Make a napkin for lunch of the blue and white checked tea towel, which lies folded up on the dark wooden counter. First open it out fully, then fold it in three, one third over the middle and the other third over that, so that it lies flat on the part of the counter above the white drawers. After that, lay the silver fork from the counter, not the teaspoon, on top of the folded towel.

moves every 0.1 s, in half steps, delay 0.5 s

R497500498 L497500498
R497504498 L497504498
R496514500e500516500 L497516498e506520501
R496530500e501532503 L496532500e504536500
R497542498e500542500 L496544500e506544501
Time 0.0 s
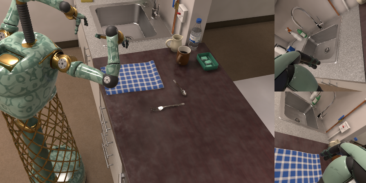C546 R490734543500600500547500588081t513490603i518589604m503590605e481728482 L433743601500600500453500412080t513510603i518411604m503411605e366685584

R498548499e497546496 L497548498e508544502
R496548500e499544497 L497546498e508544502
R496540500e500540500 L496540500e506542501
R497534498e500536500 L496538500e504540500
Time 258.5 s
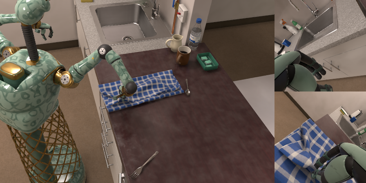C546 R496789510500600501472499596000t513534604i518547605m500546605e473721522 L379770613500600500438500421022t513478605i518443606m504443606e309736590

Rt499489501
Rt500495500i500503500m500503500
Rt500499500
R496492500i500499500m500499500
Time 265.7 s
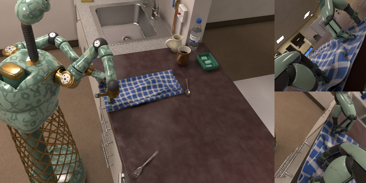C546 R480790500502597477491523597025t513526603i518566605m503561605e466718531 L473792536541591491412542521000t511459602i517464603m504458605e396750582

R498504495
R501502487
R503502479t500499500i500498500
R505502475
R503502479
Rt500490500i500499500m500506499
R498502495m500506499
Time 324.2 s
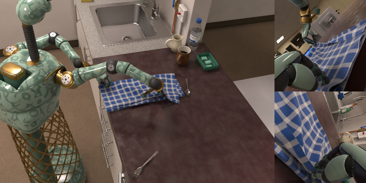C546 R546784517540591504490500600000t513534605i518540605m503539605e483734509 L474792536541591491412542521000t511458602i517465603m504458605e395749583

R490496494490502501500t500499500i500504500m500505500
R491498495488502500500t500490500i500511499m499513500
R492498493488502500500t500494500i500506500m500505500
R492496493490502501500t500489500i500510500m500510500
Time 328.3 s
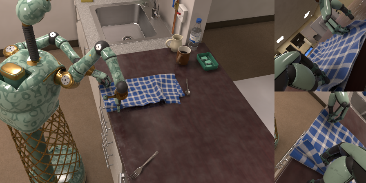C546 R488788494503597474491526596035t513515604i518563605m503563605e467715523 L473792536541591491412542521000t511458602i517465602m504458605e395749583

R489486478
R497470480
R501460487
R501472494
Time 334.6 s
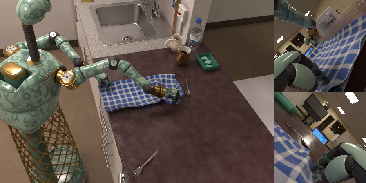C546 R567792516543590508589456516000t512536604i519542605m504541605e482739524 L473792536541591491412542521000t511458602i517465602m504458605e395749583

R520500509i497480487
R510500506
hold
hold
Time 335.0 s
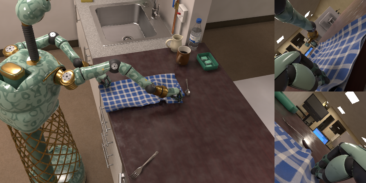C546 R572793518543590508589456516000t511541602i517536603m503539604e484744520 L473792536541591491412542521000t511458602i517465602m504458605e395749583

Rm501488493
hold
hold
hold
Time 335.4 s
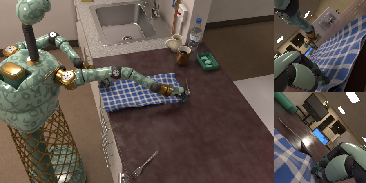C546 R577793520543590507589457516000t511542602i518537604m504539604e486748517 L473792536541591491412542521000t511458602i517466602m504458605e395749583

hold
hold
hold
hold
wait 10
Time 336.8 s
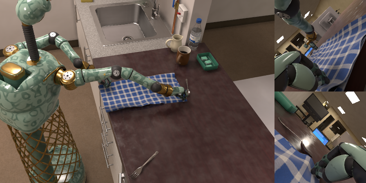C546 R577793520543590508589456516000t511542602i518537604m503539604e486748517 L473792536541591491412542521000t511458602i517466602m504458605e395749583

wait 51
R487474495t506526483i497481488m501490494 L494474499
R481450489500502500500t504512493i499494496m500499498 L489448503t507473482i497517489
R471446470501508503500t502489501i501511501m500509499 L478442520499496502500t505486492i499505497m500501498
R459452447501514507500t501479503i500521503m499521503 L467446539499490502500t502515502i502482504m500486501
R450466429500518509500t501478504i500518502m499517502 L460460560500486504500t502535503i502463503m500470501e463466530
R450482417500522512500t501483503i499513501m501511501 L454476578501482507500t501536504i501466503m500473501e455472535
R451490411501524514500m501503499 L453484584501478510500t501530501i500475500e450472532
R454490410499524513500 L453486584501478510500t501514500i498488499m500490499e450474527
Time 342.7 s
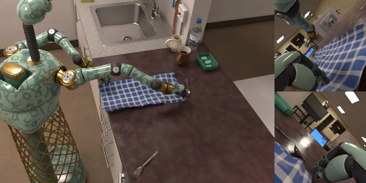C546 R575785517542591507590457513000t512542601i519539604m503542604e483739518 L472784538541591491411542519000t511458602i517465603m504457605e392741584

R455490408499524513500i499501500 L451486583501478510500e447476525
R452490409500524516500 L447486583501478510500t500502500i499498499m500497500
R452488409500526516500 L439488576500476512500t500509500i500491500m500491500
R452488409499526513500 L431490569498472512500t500514498i500488499m500486500
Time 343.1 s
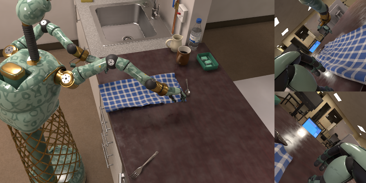C546 R565779499535594502594465499024t513521605i519557606m503558606e480729516 L463777555537593496408537507048t512491605i519430607m503430606e381734593

R454494410499524513500 L425492564498470512500
R454498410500524512500 L420494561498470512500i500494498e438488509
R454502410501524510500 L421494559498470512500e439494507
R451508411502522508500 L421492559497468514500t500501500
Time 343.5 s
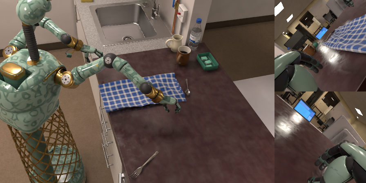C546 R555777479524597498595476481026t513520605i518558606m503559605e479726513 L451773573531595502405531491063t513498605i518423606m503423606e367728598

R451510411504522509500 L418494557497468514500i500499500
R451512411504522509500 L416496556498470512500
R453512412502522508500 L413496552496470511500
R453510412503522506500 L409498548493468512500
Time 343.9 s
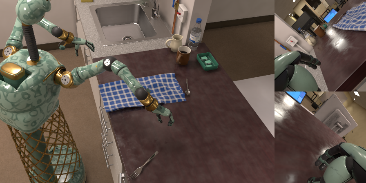C546 R545776459514599495592485463026t513520605i518558606m503559605e479727506 L434771587522597506408523469080t513510603i518412604m503411605e352725600

R455510413503522506500 L408500545494470510500
R456510418503522506500 L408502542494470510500
R464510437502516505500 L410502539492470509500
R475508459500512504500e487516465 L415502537492472509500
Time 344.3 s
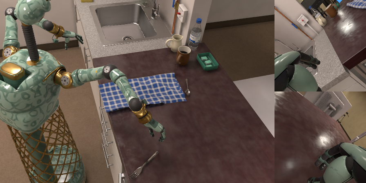C546 R534779440507600497585493448026t513520605i518558606m503559605e480731495 L416770599512599506416514448080t513511603i518411604m503411605e336725599

R484504480e489498482 L431502533495478509500
Re496496495 L450502525496484507500
L472502514
L491502504501496503500
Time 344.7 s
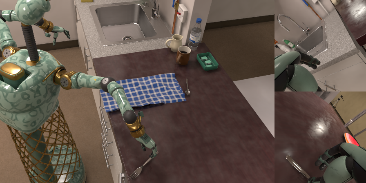C546 R525781422501600500577499436026t513520605i518558606m503559605e478739482 L396770608505600502429505430080t513511603i518411604m503411605e320729595

hold
hold
hold
hold
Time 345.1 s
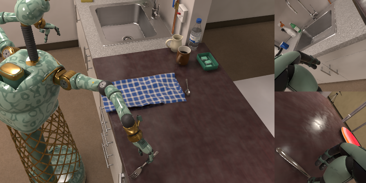C546 R523781420500600500575500434026t513520605i518558606m503559605e477739480 L385770613501600499438500422080t513511603i518411604m503411605e314733593

R501516498
R504536497
R505540496
R502534497
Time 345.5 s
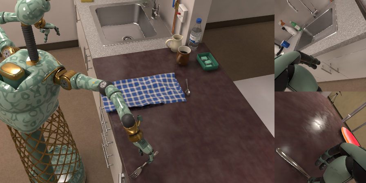C546 R524782420500600500575500434026t513520605i518558606m503559605e477739480 L385770613500600500438500421080t513511603i518411604m503411605e314733593

R499528497
R497522498
R497512501
hold
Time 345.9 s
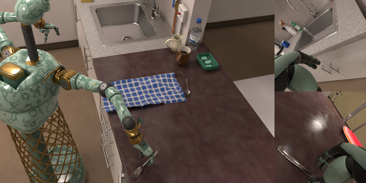C546 R525788419500600500575500434026t513520605i518558606m503559605e477742479 L385770613500600500438500421080t513511603i518411604m503411605e314733593

hold
R496500500
hold
hold
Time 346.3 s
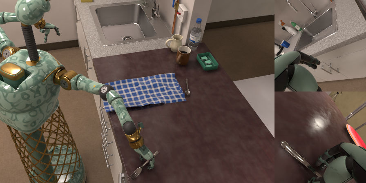C546 R525793419500600500575500434026t513520605i518558606m503559605e478744479 L385770613500600500438500421080t513511603i518411604m503411605e314733593

R497504501e504512500
R497506501
hold
Rt500499500
hold
Rt500498500
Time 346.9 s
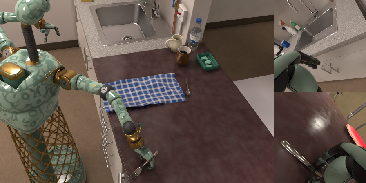C546 R525793419500600500575500434026t513520605i518558606m503559605e478745479 L385770613500600500438500421080t513511603i518411604m503411605e314733593

Rt500503500i500495500m500496500
Rt500504500i500494500m500495500
Rm500495500
R497506498502500501500t500504500i500492499m500495500
R496506500t500504500i500492499m500495500
Ri500492499m500495500
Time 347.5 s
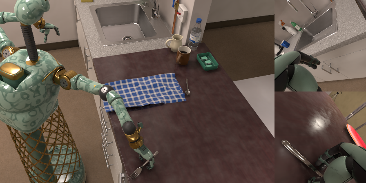C546 R525793419500600499575499434025t513521604i517558606m503558605e478746479 L385770614500600500438500421080t513511603i518411604m503411605e315733593

Rt500504500i500493500m500494500
Rt500504500i500494500m500494500
Rt500504500i500494500m500494500
Rt500501500m500499499
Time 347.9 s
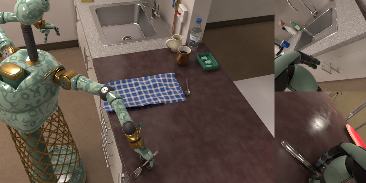C546 R525793419500600500575499434014t513526604i518553606m503552605e478746479 L385770613500600500438500421080t513511603i518411604m503411605e315733593

Rt500505498i500494497m500498498
Rt501511496i499492496m500497498
Rt501514495i499491495m500496498
hold
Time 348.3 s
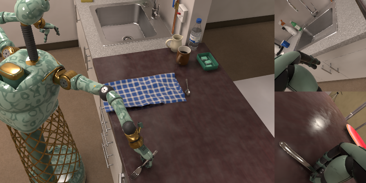C546 R525793419500600500575499434005t513529605i518548606m503546606e478746479 L385770613500600500438500421080t513511603i518411604m503411605e314733593

Ri500494498m500497499
hold
Rt500497502i500501502m500500502
R498502499i500500502m500502502
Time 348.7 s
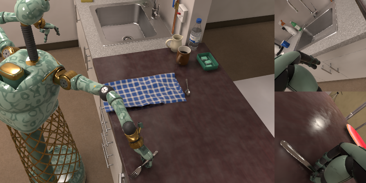C546 R525793419500600500575500434000t513534603i517542604m503544604e478746479 L385770614500600500438500421080t513511603i518411604m503411605e315733593

Rt501501500i500501500m500501500
Rt502508497i500496497m500499499
R498496499t502511496i499493496m500497498
R498486499
R494472503t502510496i499493497m501497499e504492509
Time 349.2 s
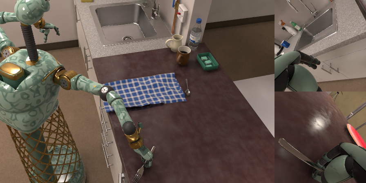C546 R525793419500600500575500434000t512533604i518542605m503542605e478746479 L385770613500600500438500421080t513511603i518411604m503411605e314733593

R490462510e506486517
R487452515e507482520
R488450518m500497499e507488520
R491470511t501505498i500495498m500498499
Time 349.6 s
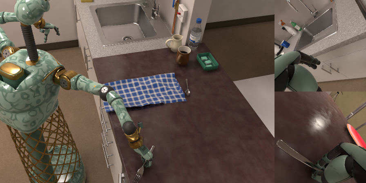C546 R525792419500600500575500434000t512535603i517542605m503541604e478745479 L385770613500600500438500421080t513511603i518411604m503411605e314733593

Rt501503499i500496498
R497500498t501502500i500497499m500499500
hold
hold
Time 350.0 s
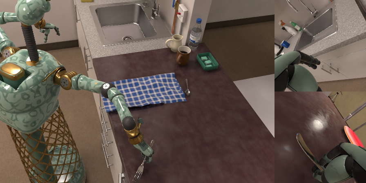C546 R524783421500600500575500434000t512536603i517542605m504541604e480742484 L385770614500600500438500421080t513511603i518411604m503411605e314733593

hold
R499510506
R501524510
R502528513
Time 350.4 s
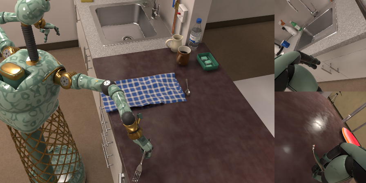C546 R523781422500600500575500434000t512535603i518542605m504541605e480742484 L385770613500600500438500421080t513511603i518411604m503411605e314733593

R500528512
R500524509
R501522507t501504499
R501520507i499496499
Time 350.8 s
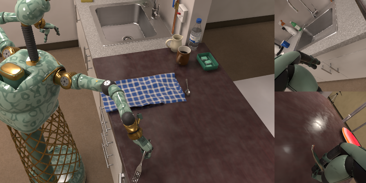C546 R524783423500600500575500434000t512535604i518542605m504541605e480742485 L385770613500600500438500421080t513511603i518411604m503411605e314733593

R499518506
R498512503t501499500i500501500m500504500
Rt501491500i500510500m499513501
Rt500485501i500515501m500516501
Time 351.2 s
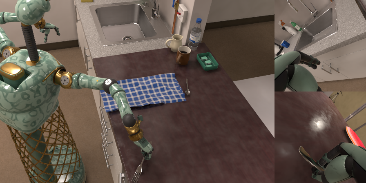C546 R525789425500600500575500434000t512535604i518542605m504541605e481742487 L385770613500600500438500421080t513511603i518411604m503411605e314733593

Ri500516500m500514500
Ri500510500
Rt500496500m500504500
hold
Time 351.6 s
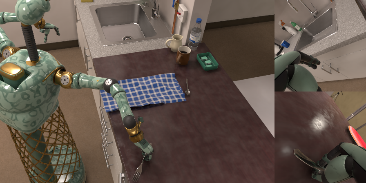C546 R525792427500600500575500434000t512534604i518543605m504543605e482742488 L385770613500600500438500421080t513511603i518411604m503411605e314733593

hold
hold
hold
hold
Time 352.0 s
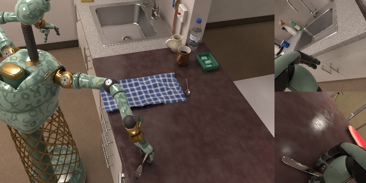C546 R525792427500600500575500434026t512520605i518559606m504558605e482742488 L385770613500600500438500421080t513511603i518411604m503411605e314733593

R495498497500494500500t500501500i500499500m500499500
R494498494499490497500
R494498494497488496500
R494500494498488499500
R494500494498488499500
R494500494499488497500
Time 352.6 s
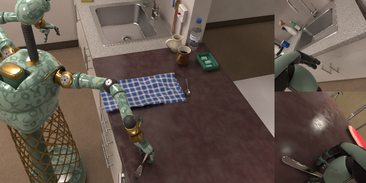C546 R525792426500600500576500435027t512519605i518560606m504559606e482742488 L385770613500600500438500421080t513511603i518411604m503411605e314733593

R494498494499488497500
R494498494499488497500
R492500493499488497500
R494500494499488497500
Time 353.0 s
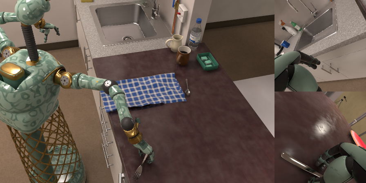C546 R524792425501600499582498442026t512520605i518559606m504559605e481743486 L385770613500600500438500421080t513511603i518411604m503411605e314733593

R494498494499488497500e499518490
R492498493498488499500e499522490
R492500493498490499500e497518489
R493500496499492497500
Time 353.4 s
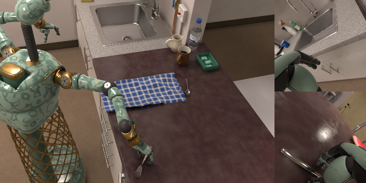C546 R524792424504600498587496450026t512520605i518559606m504559605e480744483 L385770613500600500438500421080t513511603i518411604m503411605e314733593

R497498498501494498500
hold
hold
R496500500
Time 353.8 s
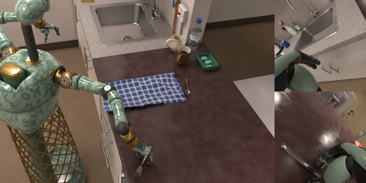C546 R523792423505600497591495458026t512520605i518559606m504559605e480748481 L385770613500600500438500421080t513511603i518411604m503411605e314733593

hold
hold
Rt500505500i500494500m500495500
hold
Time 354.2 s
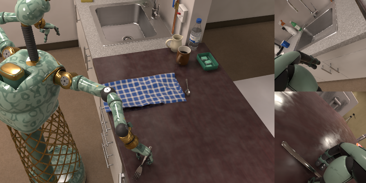C546 R523792422505600498592494461026t512520605i518559606m504559605e479749480 L385770613500600500438500421080t513511603i518411604m503411605e314733593

Rt500505500i500493500m500494500
Rt500505500i500493500m500494500
Rt500505500i500493500m500494500
Rt500505500i500493500m500494500
Rt500505500i500493500m500494500
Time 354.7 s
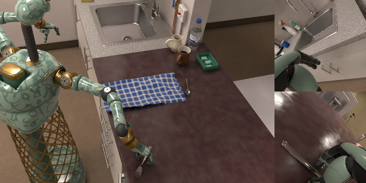C546 R523792422505600498592494461021t513522605i518556606m504556606e479749480 L385770613500600500438500421080t513511603i518411604m503411605e314733593

Rt500505500m500494500
Rt500502499m500499499
Rt501507498i500494498m500498498
Rt501509497
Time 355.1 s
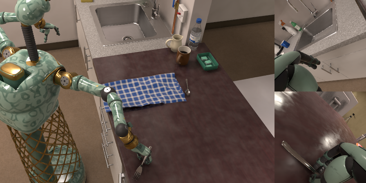C546 R523792422505600498592494461008t513528605i518548606m504549606e479749480 L385770613500600500438500421080t513511603i518411604m503411605e314733593

hold
Ri499498499
Rt501507498i499496499m500497500
R499504497m500497499
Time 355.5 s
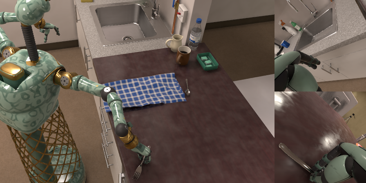C546 R523791423505600498592494461003t512529605i518544606m504546606e479749480 L385770614500600500438500421080t513511603i518411604m503411605e314733593

hold
hold
R499500497
hold
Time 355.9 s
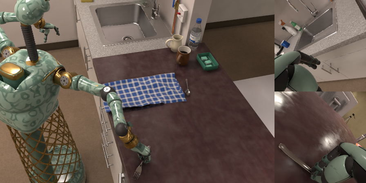C546 R523791423506600498592494461000t512532604i518540605m504545605e479749480 L385770614500600500438500421080t513511603i518411604m503411605e314733593

hold
hold
R498500499
Rt501507498
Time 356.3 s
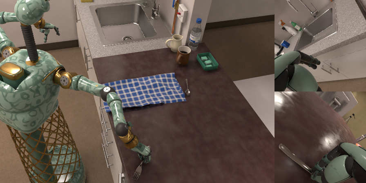C546 R523791423505600498592494461000t512533604i517540605m504544604e479749480 L385770614500600500438500421080t513511603i518411604m503411605e314733593

Ri500495498
Rt502508498m500498500
Rt502509497i499494497m500498499
Rt502507497i499496498m500500499
Rt501498499i500505500m500506500
Rt501489501i501515502m500510501
R497500498t500486501i501516501m500514501
Rt500486501i500513500
Rt500492500
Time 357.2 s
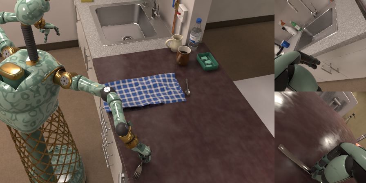C546 R523791423505600498592494461000t512534604i518540605m504543604e479749480 L385770613500600500438500421080t513511603i518411604m503411605e314733593

Rt500498500i499502499
hold
R495500497501500498500
R493504492505500496500
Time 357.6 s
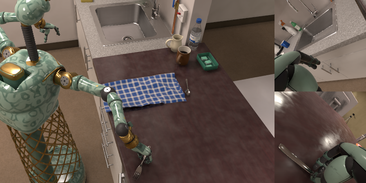C546 R523791422505600498592494461017t512524604i518554606m503554605e479749480 L385770613500600500438500421080t513511603i518411604m503411605e314733593

R492506489507498495500
R492504489507498495500
R492502489507498495500
R491500491507498495500
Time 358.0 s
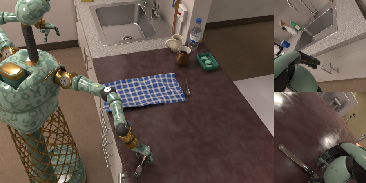C546 R523791422506600498592494461025t512520604i517558605m504558605e479749480 L385770613500600500438500421080t513511603i518411604m503411605e314733593

R491500492506500497500
R493500496504500497500
hold
hold
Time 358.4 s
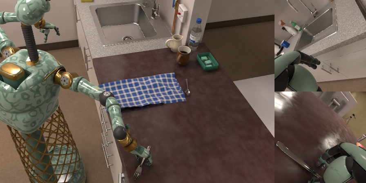C546 R522792420509600503592493461025t512520604i517558605m504558605e477756475 L385770613500600500438500421080t513511603i518411604m503411605e314733593

hold
hold
R497500501
hold
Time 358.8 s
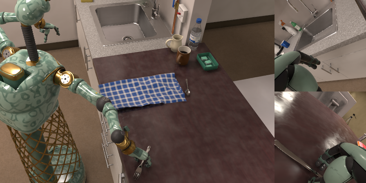C546 R521792419511599507592493462025t512520604i517558605m504558605e474758472 L385770613500600500438500421080t513511603i518411604m503411605e314733593

R497500501
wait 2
R497500501494500503500
R499500502490500506500
R499498502487500507500
R496498503486500508500
R496500503486500508500
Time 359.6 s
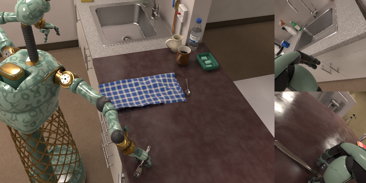C546 R521792419511599507592492462025t512520604i517558605m504558605e475758472 L385770613500600500438500421080t513511603i518411604m503411605e314733593

R496500503488500509500
R496500503489500508500
R497500501490500506500e507494516
hold
